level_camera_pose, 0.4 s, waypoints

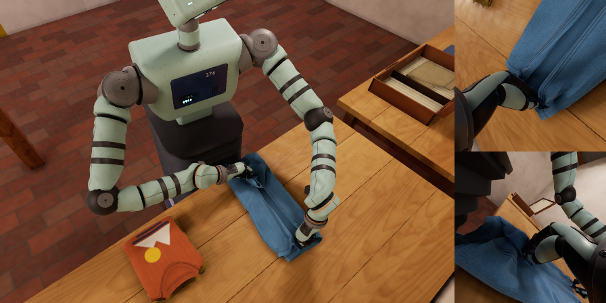R 63 897 599, 44 88 18, 82 -47 33, 0, tips 10 37 103, 18 39 104, 2 47 106. L 264 909 371, 49 87 10, 73 -46 51, 0, tips 12 -33 105, 19 -44 106, 3 -43 105. Base. Camera 1713, 0 78 62, 100 0 0
R516724400544588518582453533000t500500500i500500500m500500500 L566727343549587510573454551000t500500500i500500500m500500500 B500500500

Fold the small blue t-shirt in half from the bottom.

R516724400544588518582453533031t502481502i500521502m501514499 L566727343549587510573454551025t500512499i499485500m500485500
